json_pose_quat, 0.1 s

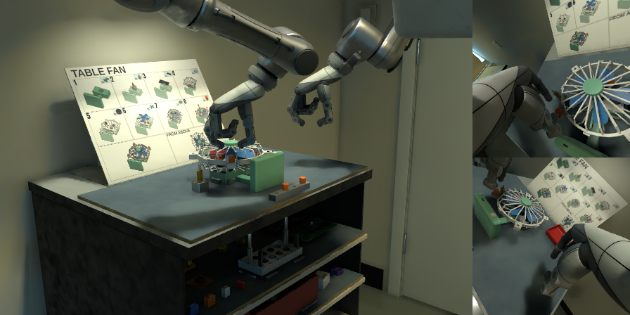R 563 -232 118, 0 0 -100, 84 54 0, 16, tips 16 28 122, 18 73 124, 7 47 80, -11 44 71. L 556 27 105, 0 0 -100, -61 -79 -1, 14, tips 16 -29 122, 18 -72 124, 7 -47 80, -11 -44 71. Camera -245 675 346, 75 -62 -25, -64 -77 -2
{"right": {"position": [0.563, -0.232, 0.118], "rotation": [0.001, 0.482, 0.876, 0.000], "gripper": 0.016, "thumb": [0.016, 0.028, 0.122], "index": [0.018, 0.073, 0.124], "middle": [0.007, 0.047, 0.080], "ring": [-0.011, 0.044, 0.071]}, "left": {"position": [0.556, 0.027, 0.105], "rotation": [0.003, -0.947, 0.321, -0.001], "gripper": 0.014, "thumb": [0.016, -0.029, 0.122], "index": [0.018, -0.072, 0.124], "middle": [0.007, -0.047, 0.080], "ring": [-0.011, -0.044, 0.071]}}

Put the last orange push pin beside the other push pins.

{"right": {"thumb": [0.016, 0.027, 0.122]}, "left": {"position": [0.555, 0.027, 0.087], "rotation": [0.002, -0.947, 0.321, -0.001]}}
